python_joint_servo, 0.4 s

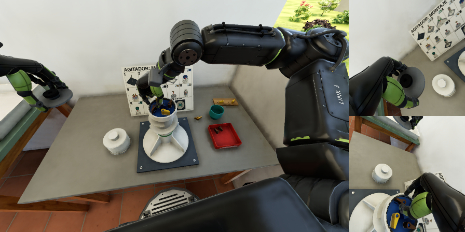R joints 110 37 -89 118 90 -63 35, 405 -19 296, 0 0 -100, 63 78 0, 13, tips 15 27 124, 15 66 126, 7 43 74, -10 40 66, -21 39 59. L joints 119 67 -87 117 90 -83 42, 435 258 360, 0 -1 -100, -98 17 0, 80, tips 15 -3 125, 21 -99 126, 4 -97 126, -12 -94 121, -28 -95 107. Torso joints 329. Camera 97 -18 581, 62 -16 -77, -25 -97 0
right.servo_j([1.912, 0.654, -1.547, 2.060, 1.570, -1.096, 0.607])
right.gripper.move(0.013)
right.move_thumb(0.015, 0.027, 0.124)
right.move_index(0.015, 0.066, 0.126)
right.move_middle(0.007, 0.043, 0.074)
right.move_ring(-0.010, 0.040, 0.066)
right.move_little(-0.021, 0.039, 0.059)
left.servo_j([2.081, 1.168, -1.520, 2.047, 1.565, -1.451, 0.738])
left.gripper.move(0.080)
left.move_thumb(0.015, -0.003, 0.125)
left.move_index(0.021, -0.099, 0.126)
left.move_middle(0.004, -0.097, 0.126)
left.move_ring(-0.012, -0.094, 0.121)
left.move_little(-0.028, -0.095, 0.107)
torso.move(0.329)

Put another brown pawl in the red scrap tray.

right.servo_j([1.877, 0.658, -1.569, 2.083, 1.514, -1.072, 0.630])
right.gripper.move(0.012)
right.move_middle(0.006, 0.043, 0.074)
right.move_ring(-0.010, 0.040, 0.065)
left.gripper.move(0.065)
left.move_thumb(0.016, -0.025, 0.124)
left.move_index(0.019, -0.089, 0.128)
left.move_middle(0.005, -0.086, 0.125)
left.move_ring(-0.012, -0.093, 0.122)
left.move_little(-0.028, -0.096, 0.107)
